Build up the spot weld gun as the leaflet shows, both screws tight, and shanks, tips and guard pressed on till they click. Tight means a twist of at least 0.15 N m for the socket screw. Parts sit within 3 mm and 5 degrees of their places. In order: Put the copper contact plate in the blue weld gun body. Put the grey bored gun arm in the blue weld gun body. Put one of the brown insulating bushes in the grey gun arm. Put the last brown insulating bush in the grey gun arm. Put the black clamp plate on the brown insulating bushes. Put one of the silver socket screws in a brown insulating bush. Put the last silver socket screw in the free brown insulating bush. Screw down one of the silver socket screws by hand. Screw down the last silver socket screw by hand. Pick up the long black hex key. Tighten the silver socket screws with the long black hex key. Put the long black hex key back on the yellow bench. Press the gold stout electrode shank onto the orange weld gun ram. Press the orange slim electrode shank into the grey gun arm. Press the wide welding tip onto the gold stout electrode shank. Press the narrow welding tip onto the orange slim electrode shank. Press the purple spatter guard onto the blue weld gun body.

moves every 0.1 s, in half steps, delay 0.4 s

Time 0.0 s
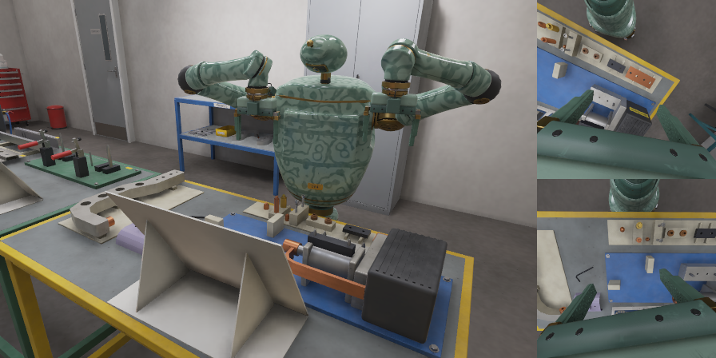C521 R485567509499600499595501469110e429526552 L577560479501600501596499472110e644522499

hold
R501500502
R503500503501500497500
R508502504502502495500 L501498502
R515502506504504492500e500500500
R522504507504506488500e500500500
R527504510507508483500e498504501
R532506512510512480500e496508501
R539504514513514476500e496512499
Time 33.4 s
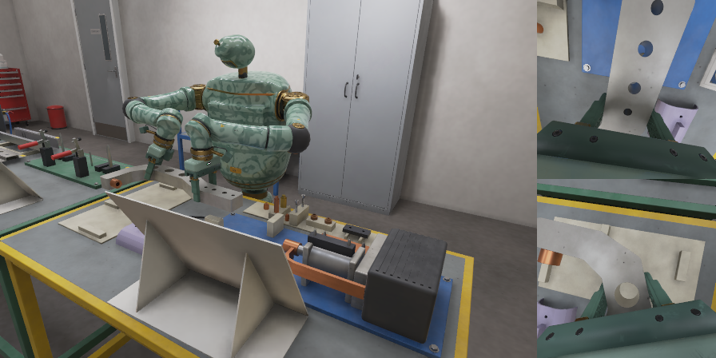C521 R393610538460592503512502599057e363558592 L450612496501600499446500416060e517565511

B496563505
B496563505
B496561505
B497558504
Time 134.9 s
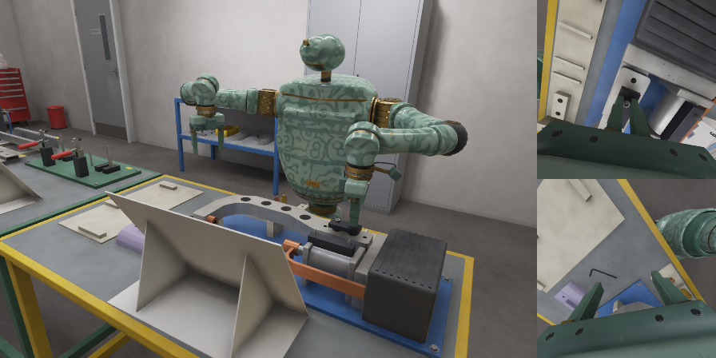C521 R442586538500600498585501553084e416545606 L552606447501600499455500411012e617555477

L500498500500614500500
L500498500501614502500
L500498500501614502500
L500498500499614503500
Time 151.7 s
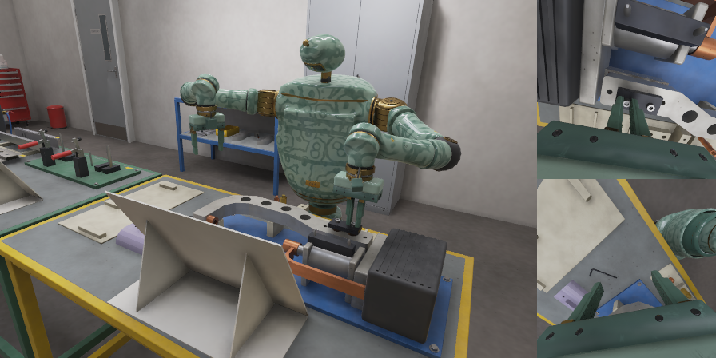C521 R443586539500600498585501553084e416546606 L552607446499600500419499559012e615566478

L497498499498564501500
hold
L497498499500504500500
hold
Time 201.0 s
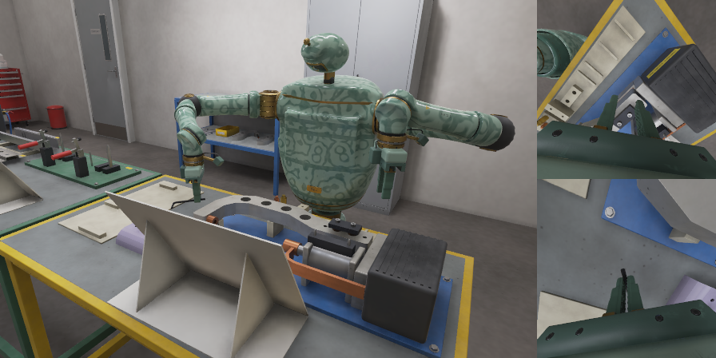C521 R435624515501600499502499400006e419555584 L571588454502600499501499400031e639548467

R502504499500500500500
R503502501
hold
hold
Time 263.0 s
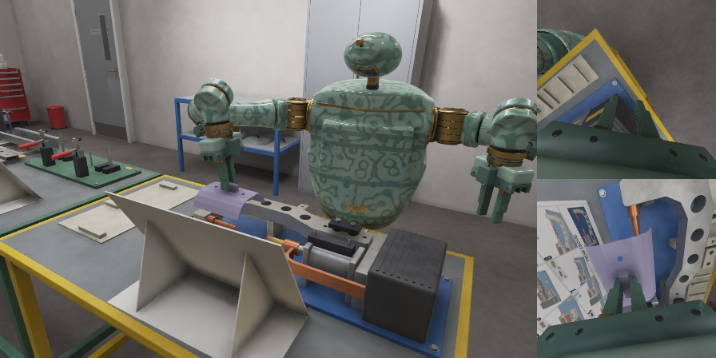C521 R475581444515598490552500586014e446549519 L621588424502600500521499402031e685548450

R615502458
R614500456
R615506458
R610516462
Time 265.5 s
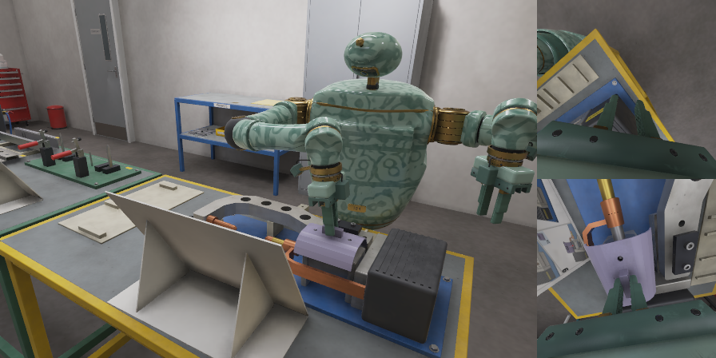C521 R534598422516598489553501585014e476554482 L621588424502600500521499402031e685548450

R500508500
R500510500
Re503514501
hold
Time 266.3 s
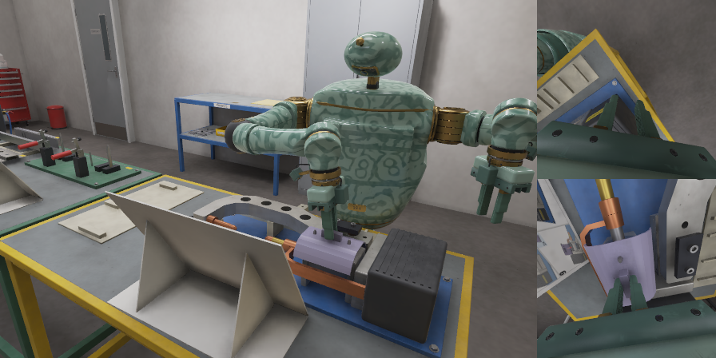C521 R534601422516598489553501585014e476557482 L621588424502600500521499402031e685548450

R502502499
R500498500
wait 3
R500500500500500500529
hold
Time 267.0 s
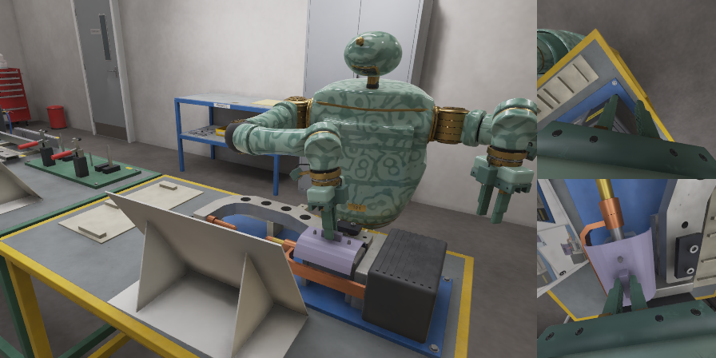C521 R534601422516598489553501585014e477557482 L621588424502600500521499402031e685547450

hold
R501498502
R499490503
R498476505
R493452515
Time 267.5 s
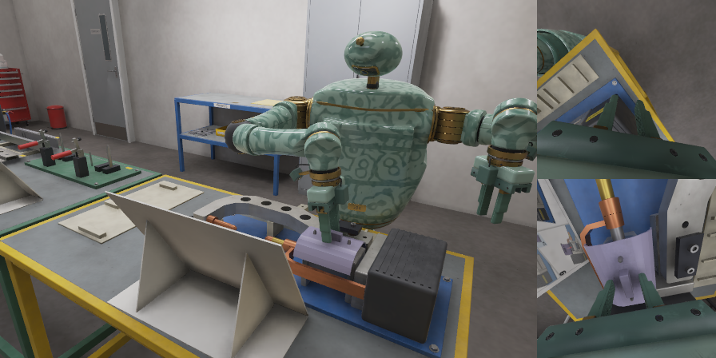C521 R534601422516598489553501585043e477557482 L621588424502600500521499402031e685547450

R490434531
R489424555
R489424573
R492434581
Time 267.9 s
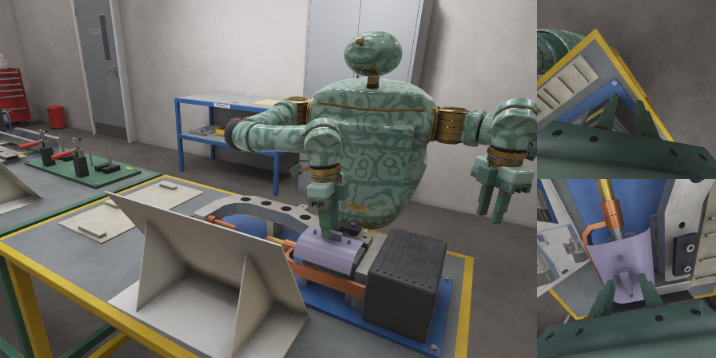C521 R533598423516598489553501585043e476556482 L621588424502600500521499402031e685547450

R495446578
R498460562
R501474544
R500488525
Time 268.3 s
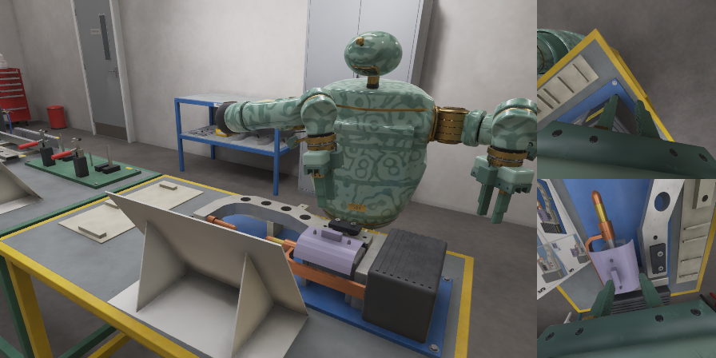C521 R531582435516598488553502585043e470545487 L621588424502600500521499402031e685547450

hold
hold
hold
hold
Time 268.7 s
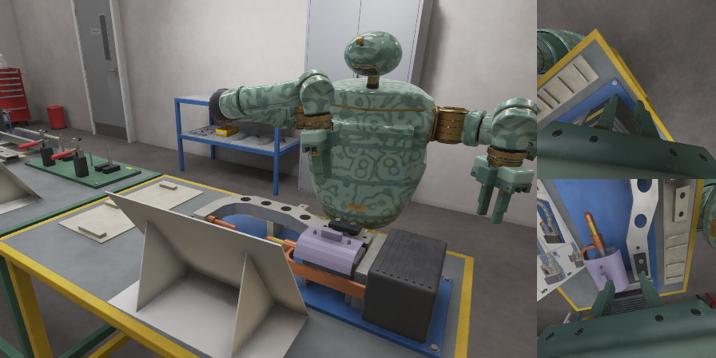C521 R531575446516598489553501585043e465538493 L621588424502600500521499402031e685547450

hold
hold
hold
hold
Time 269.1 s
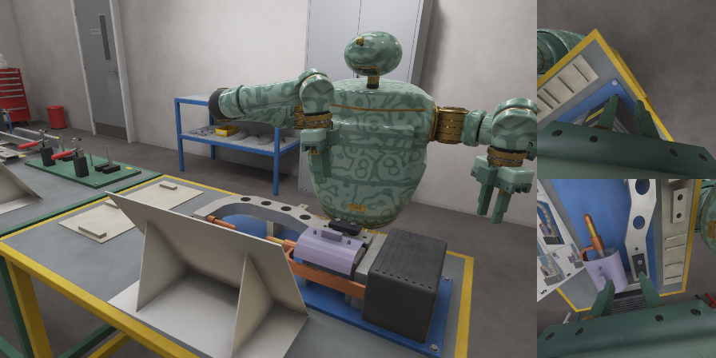C521 R531575447516598489553501585043e464537494 L621588424502600500521499402031e685547450

hold
hold
hold
hold
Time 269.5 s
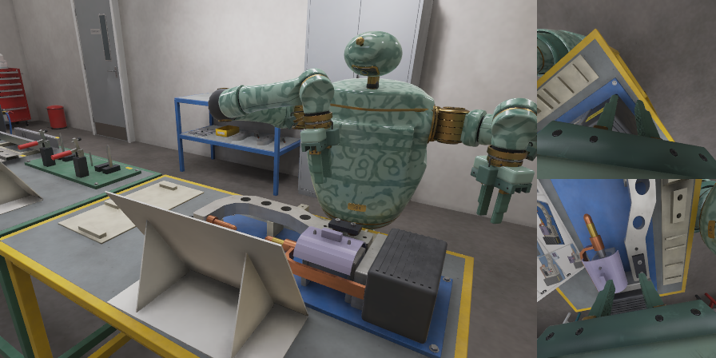C521 R531575447516598489553501585043e464537494 L621588424502600500521499402031e685547450

hold
hold
hold
hold
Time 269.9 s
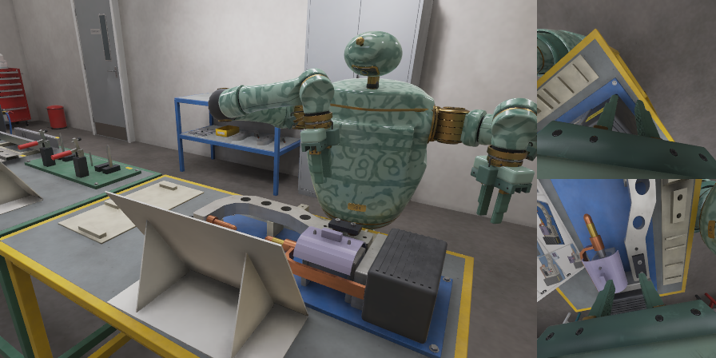C521 R531575447516598489553501585043e464537494 L621588424502600500521499402031e685547450

done
